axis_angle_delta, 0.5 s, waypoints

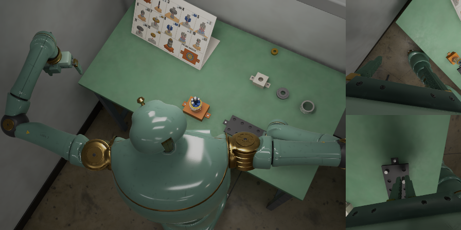R 164 -391 923, 0 0 -100, -93 36 0, 10. L 393 419 1251, 0 0 -100, 0 -100 0, 110. Base. Camera -265 -117 2548, 34 8 -94, 0 -100 -9

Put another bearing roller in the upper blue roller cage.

right position: 9.4 14.7 4.2; rotation: 0.00 0.03 -1.00 15.5; gripper: 0.0
left position: 0.1 0.0 0.0
base: 0.0 0.0 0.0
